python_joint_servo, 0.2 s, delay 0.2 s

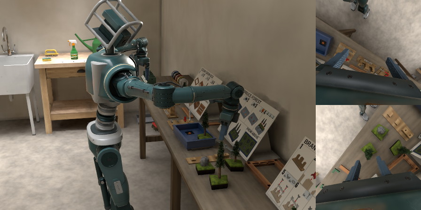R joints 112 75 -113 81 -77 95 -135, 421 -496 251, -12 11 -99, 65 76 0, 47. L joints 111 90 -88 138 -73 105 -113, 269 329 315, 0 0 -100, -29 96 0, 110. Torso joints 506. Base. Camera -241 -1736 877, 27 90 -34, 96 -28 0
right.servo_j([1.953, 1.304, -1.980, 1.409, -1.352, 1.657, -2.352])
right.gripper.move(0.047)
left.servo_j([1.940, 1.564, -1.544, 2.406, -1.273, 1.830, -1.966])
left.gripper.move(0.110)
torso.move(0.506)
base.move(0.000, 0.000, 0.000)

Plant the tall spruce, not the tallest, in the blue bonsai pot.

right.servo_j([1.961, 1.299, -2.066, 1.417, -1.337, 1.581, -2.360])
left.servo_j([1.938, 1.565, -1.546, 2.407, -1.276, 1.828, -1.966])
torso.move(0.507)
